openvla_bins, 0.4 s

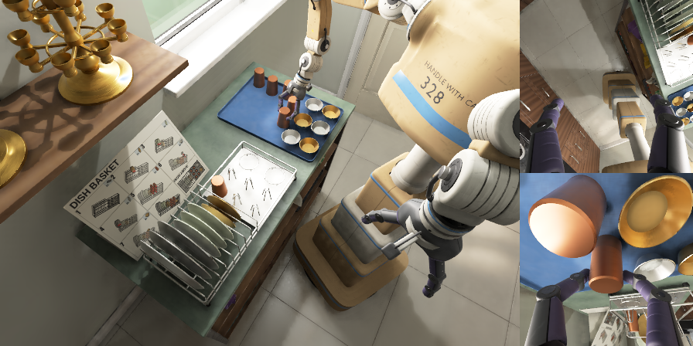R 105 -255 1264, -38 69 62, 57 70 -43, 42, tips 0 -30 146, 0 29 146. L 239 139 517, 0 53 85, -52 -73 45, 126, tips 0 75 146, 0 -74 147. Base. Camera 1848, 1 -53 -85

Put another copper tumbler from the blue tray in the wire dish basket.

121 120 83 128 128 128 54 128 128 128 128 128 128 128 128 128 128 128 128 255 128 128 128 128 128 128 128 128 128
